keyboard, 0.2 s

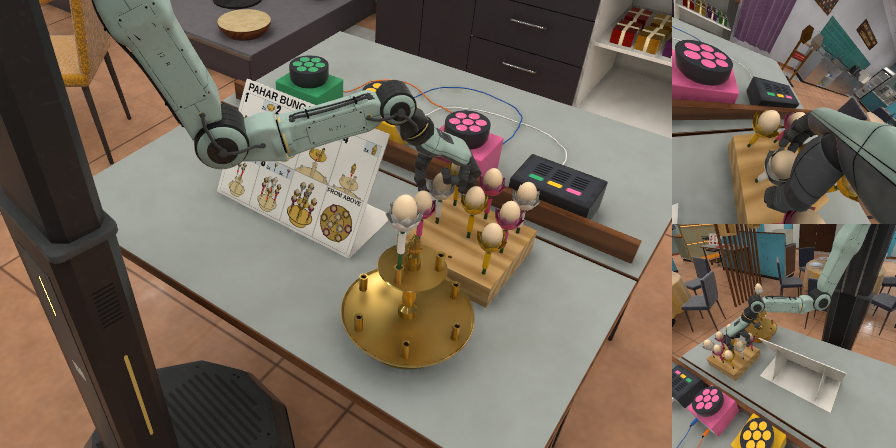R 235 890 1150, 0 100 0, 99 0 12, 68, tips 19 13 148, 31 99 150, 8 99 150, -13 49 80. Base. Camera 1060, 0 66 75, 100 0 0

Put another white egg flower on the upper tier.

> x9 thumb 0 2 0 index 0 -2 0 middle 0 -2 0
